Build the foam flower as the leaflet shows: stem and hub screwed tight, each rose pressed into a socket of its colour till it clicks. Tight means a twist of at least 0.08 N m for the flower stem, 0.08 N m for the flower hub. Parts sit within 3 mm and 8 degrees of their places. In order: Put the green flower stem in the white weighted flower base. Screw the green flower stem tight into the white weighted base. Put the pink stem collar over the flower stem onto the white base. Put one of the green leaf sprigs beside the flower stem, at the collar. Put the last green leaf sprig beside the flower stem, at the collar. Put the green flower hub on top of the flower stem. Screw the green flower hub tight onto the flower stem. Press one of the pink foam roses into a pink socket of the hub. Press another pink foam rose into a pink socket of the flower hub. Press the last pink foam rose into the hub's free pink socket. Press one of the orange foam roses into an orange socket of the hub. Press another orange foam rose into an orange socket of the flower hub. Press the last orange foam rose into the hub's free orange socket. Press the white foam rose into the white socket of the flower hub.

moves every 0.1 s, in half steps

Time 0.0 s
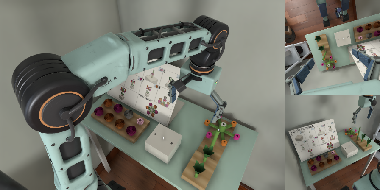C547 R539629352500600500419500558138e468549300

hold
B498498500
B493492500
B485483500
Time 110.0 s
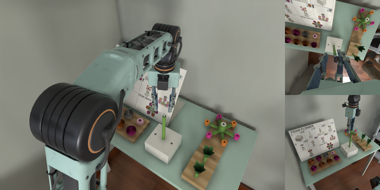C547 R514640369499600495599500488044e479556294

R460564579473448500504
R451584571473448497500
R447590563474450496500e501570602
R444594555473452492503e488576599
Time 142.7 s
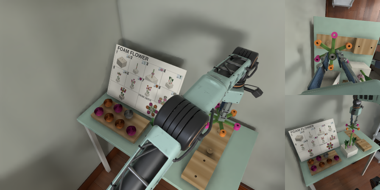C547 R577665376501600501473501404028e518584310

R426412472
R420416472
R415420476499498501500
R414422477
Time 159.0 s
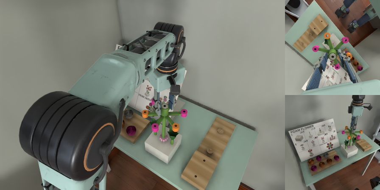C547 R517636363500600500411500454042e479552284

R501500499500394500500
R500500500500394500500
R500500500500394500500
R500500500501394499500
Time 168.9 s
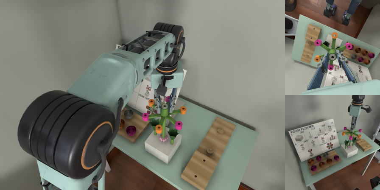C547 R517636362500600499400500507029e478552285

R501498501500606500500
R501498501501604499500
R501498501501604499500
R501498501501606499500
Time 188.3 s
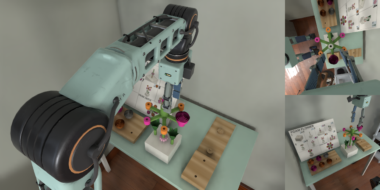C547 R520624361500600501549500587063e476552285

R411524576499482501497
R414534576500484503500
R418542575501484501500
R421548572501484501500
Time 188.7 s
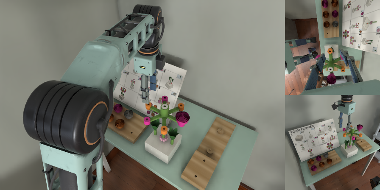C547 R501631377499600500538501593060e475555294

R419556570501484501500
R425562570503486500500
R428564567503484500500
R429566565501484501504
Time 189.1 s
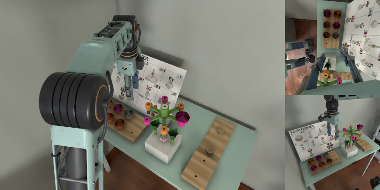C547 R484644392499600500526500596060e473561307

R432570565501484501500
R436576564501484499500
R441580560501484499497
R445586556503484500500
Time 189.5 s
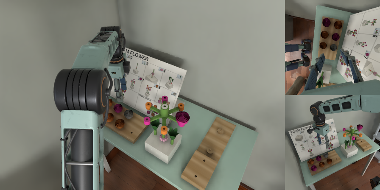C547 R470660406500600499514501599064e470571321

R451592550503482500500
R461588538503484500500
R475580526503488500500
R487562515501492501500
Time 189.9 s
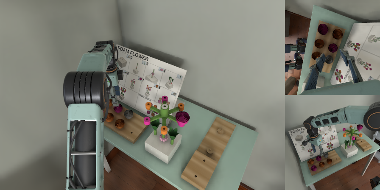C547 R461679414500600500503500600061e467581332

R495544506
R501526501
R501510499
hold
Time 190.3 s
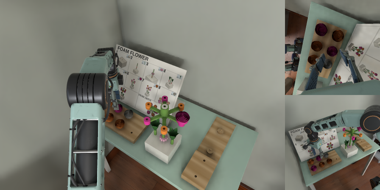C547 R461686415499600500501500600061e467584334

hold
hold
hold
R500518500
R500536500500500500503
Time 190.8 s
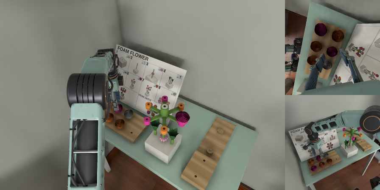C547 R461688415499600500501500600062e467584334

R500544497500500500503
R500542497501500499495
R499532499
R499522499500498500460
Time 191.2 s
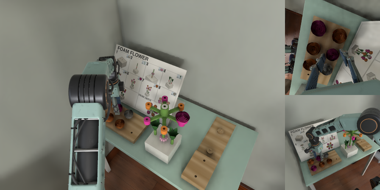C547 R461696414500600500501500600057e466587336

R499512499500498500460
R500504500500500500460
R500500500500500500490
R500498500500500500490
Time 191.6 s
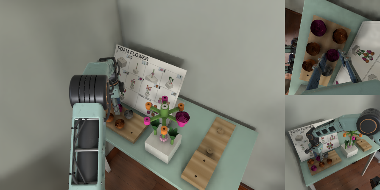C547 R461697414500600500501500600047e466587337

R500480500500500500490
R500456497
R506432490
R513420477
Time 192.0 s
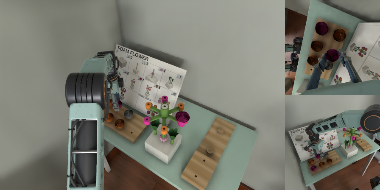C547 R461686413500600501501499600046e466583333

R522410460
R528406444
R534408437
R537410434
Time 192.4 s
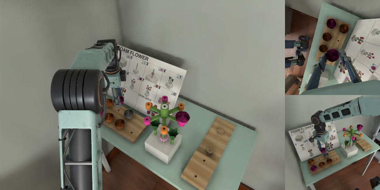C547 R468666401500600501501499600046e469569319

R540412431
R542414428
R545416428
R548418428
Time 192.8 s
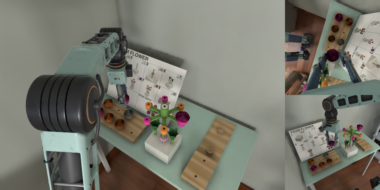C547 R476649387500600501501499600046e470558302

R549424426
R553428422
R557432420
R560436420
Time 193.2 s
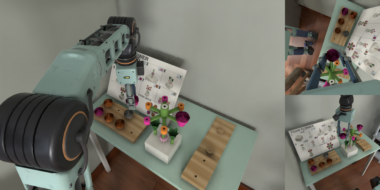C547 R489632368500600501501499600046e470552285

R562450421
R559468427
R542496449
R525518472
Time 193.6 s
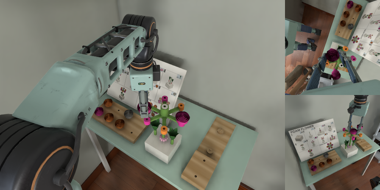C547 R499627356499600501501499600046e469549274

R512528489
R504524496
hold
R500504500
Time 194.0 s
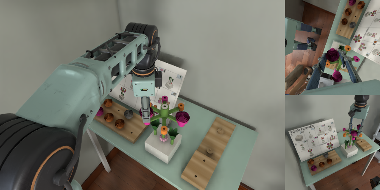C547 R500631354500600500501500600046e469549273

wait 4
R500502500
R500506500
R500510500
R500510500
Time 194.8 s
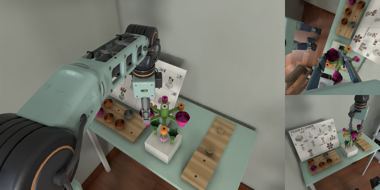C547 R500633354500600500501500600046e469549274

R500510500
R500512500
R500512500
R500512500
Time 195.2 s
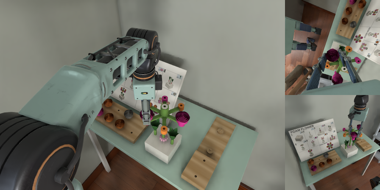C547 R500635354500600500501500600046e469549274

R500512500
R500510500
R500510500
R500514500
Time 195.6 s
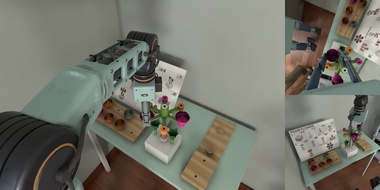C547 R500637354500600500501500600046e469549274

R500518500
R501500501
hold
hold
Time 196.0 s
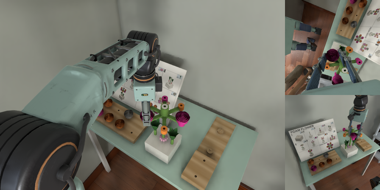C547 R500637354500600500501500600046e469550275

hold
hold
hold
R500500500
R500498500
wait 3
R500498500500500500515
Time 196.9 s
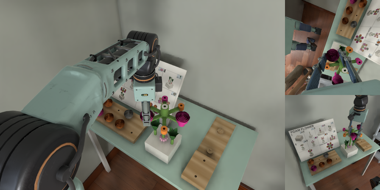C547 R500637354500600500501500600046e469549275

R500498500500500500512
hold
hold
R500488500
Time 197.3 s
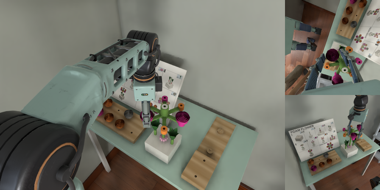C547 R500636354500600500501500600062e469549275

R500466500
R488448508
R465440522
R439462542500498503500
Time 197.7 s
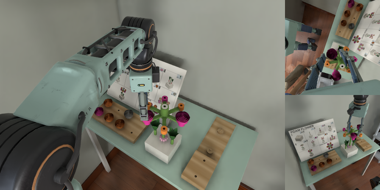C547 R497626356500600500501500600059e468549274

R418506556500496503500
R411544565
R411560565500498503504
R416566565500496503500
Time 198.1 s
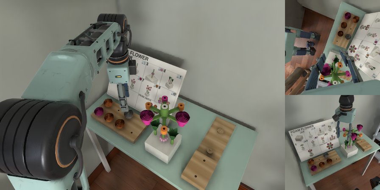C547 R479633369498600499499501600060e469551284

R423568563
R425572564501498501500
R429572565
R432576565503498500500
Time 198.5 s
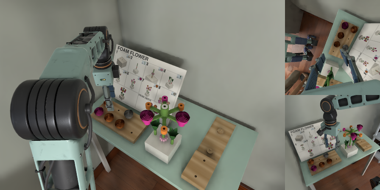C547 R462648383498600499497501600063e467557299

R432578565503496500500
R432578565503496500503
R432578568
R438578568503498500497
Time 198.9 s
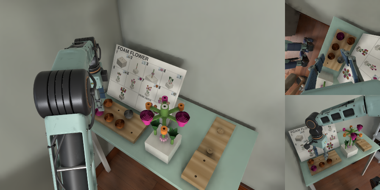C547 R447665397498600499495501600066e463567317

R442578566501498499500
R453572557503498497500
R467562543504496498500
R483548525
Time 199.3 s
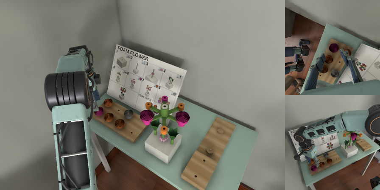C547 R436680409500600499493501600061e457580330

R495538512
R500524503
hold
hold
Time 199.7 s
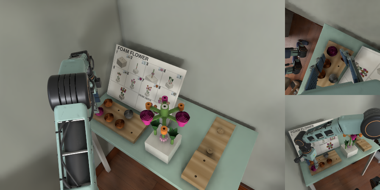C547 R436686411500600500492500600061e456582332

R500500500
hold
hold
R501518499500500500503
R501536499
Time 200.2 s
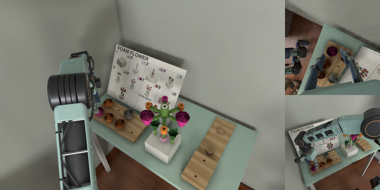C547 R436687410500600500492500600062e456583333

R501544499500500500497
R500540500500500500500
R500534497
R500524500500500500460
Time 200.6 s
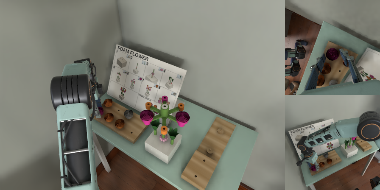C547 R436695410500600500492500600059e456586335

R500510500500500500460
R500504500500500500460
R500502500500500500490
R500498500500500500490
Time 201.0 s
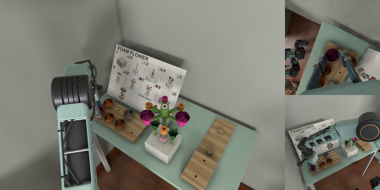C547 R436697410500600500492500600046e455587335

R500478500500500500490
R503452497
R516430488500498500500
R535422478
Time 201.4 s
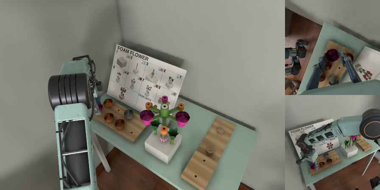C547 R437688409500600500491500600046e457582332

R559414469500498500500
R577412461500496500500
R590412459
R593416462497498500500
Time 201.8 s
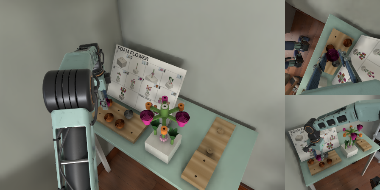C547 R450672403500600501489498599046e464569319

R591420463496498499500
R593420464
R593420467499498499500
R597420468
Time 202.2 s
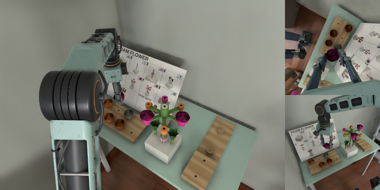C547 R473652394500600501488499599046e471561308

R599422467499498499500
R599428470497496500500
R602430472
R603436471500498500500
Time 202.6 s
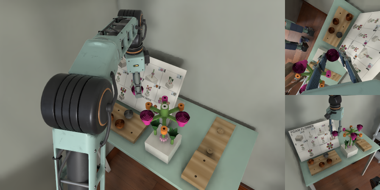C547 R494635387499600500486500599046e476559302

R602444470
R603454468499498499500
R582486474499498499500
R554518481499498499500
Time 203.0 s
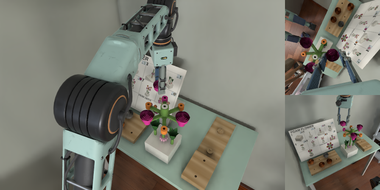C547 R515627381499600500484500599046e482559300

R525530490
R508524499
R500514500
hold
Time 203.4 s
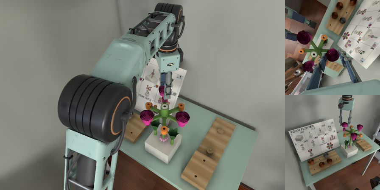C547 R518632379500600499484501599046e483559300

hold
hold
hold
R500502500
R501502501
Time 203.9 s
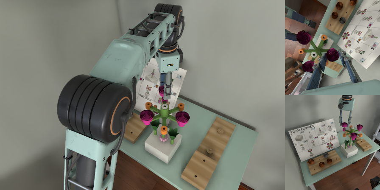C547 R518632379500600500484500599046e483559300

R501506501
R501508501
R500510500
R500512500
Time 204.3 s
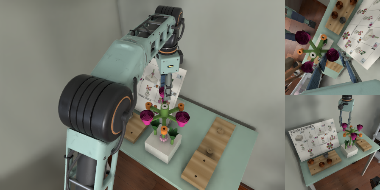C547 R519634380500600500484500599046e483559300

R500512500
R500512500
R500512500
R500512500
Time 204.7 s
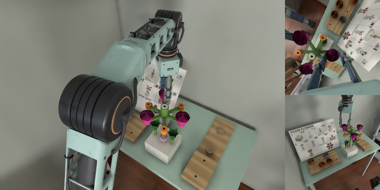C547 R519636380500600500484500599046e483559300

R500510500
R500510500
R500514500
R500518500
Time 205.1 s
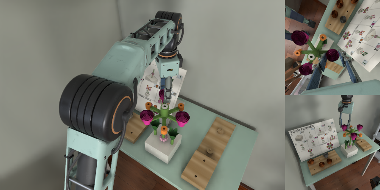C547 R519637380500600499484501599046e483559301

R500500500
hold
hold
hold
hold
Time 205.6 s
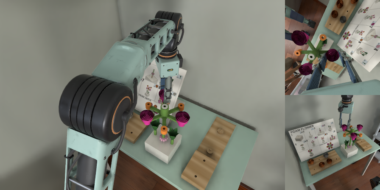C547 R519637380500600500484500599046e483559300

hold
hold
R499498499
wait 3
R500498500500500500514
R500498500500500500513
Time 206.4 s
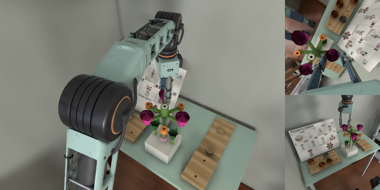C547 R519637380500600500484500599046e483559300

hold
hold
R500488500
R500466500
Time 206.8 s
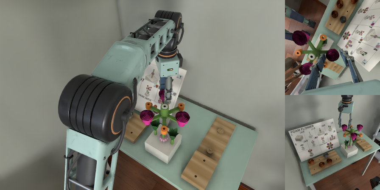C547 R518636380500600500484500599059e483559300

R485448505
R456442514501504501500
R425468522500506503504
R407516527500508503500
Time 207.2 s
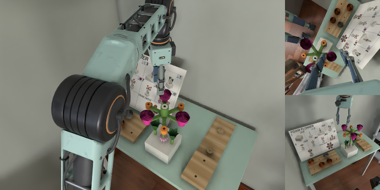C547 R510626382499600500486499599059e480558300

R400556526499508501500
R402574523499506501500
R409582518500506503500
R413588514501508501500
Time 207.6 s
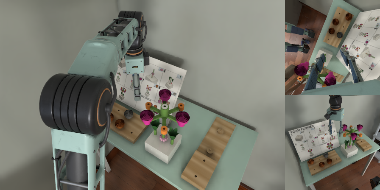C547 R489640387498600499492500600063e475559302

R420592512500508500500
R426598512501506499503
R435604510501506499500
R442608505501506499496
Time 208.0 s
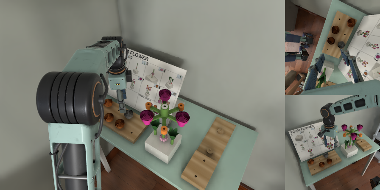C547 R472662390499600500497500600066e470561308

R458604503501506499500
R470592500
R483572498501504501500
R493550499
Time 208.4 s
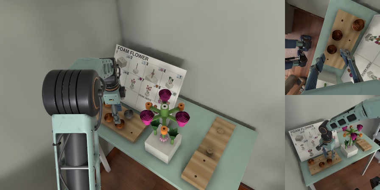C547 R465682390500600500501500600062e468566316

R499528499
R501512499
hold
R500500500
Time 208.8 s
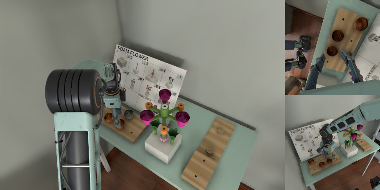C547 R465686390500600500501500600062e468567317

hold
hold
hold
R499516499500500500503
R499534499500500500497
